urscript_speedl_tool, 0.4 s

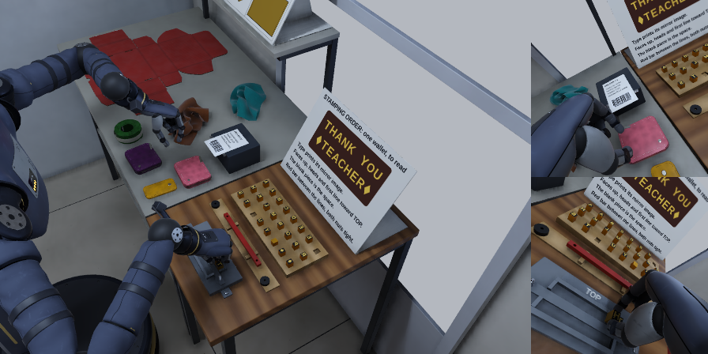R -122 1012 667, 3 100 2, 87 -4 50, 3, tips 15 34 124, 16 58 126, 7 45 63, -10 42 56, -22 42 51. L -264 919 1000, 12 97 -21, -87 0 -50, 11, tips 15 -28 124, 15 -65 125, 6 -44 74, -10 -40 66, -22 -39 59. Camera 1061, 0 73 68, 100 0 0

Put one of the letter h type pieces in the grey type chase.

speedl(in_tool([0.001, 0.000, 0.009, 0.03, 0.01, 0.03]), a=5) # right
rq_move(255) # right
set_thumb([0.000, 0.000, 0.000]) # right
set_index([0.000, 0.000, 0.000]) # right
set_middle([0.000, 0.000, 0.000]) # right
set_ring([0.000, 0.000, 0.000]) # right
set_little([0.000, 0.000, 0.000]) # right
speedl(in_tool([0.000, 0.000, 0.000, 0.00, 0.00, 0.00]), a=5) # left
rq_move(225) # left
set_thumb([0.000, 0.000, 0.000]) # left
set_index([0.000, 0.000, 0.000]) # left
set_middle([0.000, 0.000, 0.000]) # left
set_ring([0.000, 0.000, 0.000]) # left
set_little([0.000, 0.000, 0.000]) # left
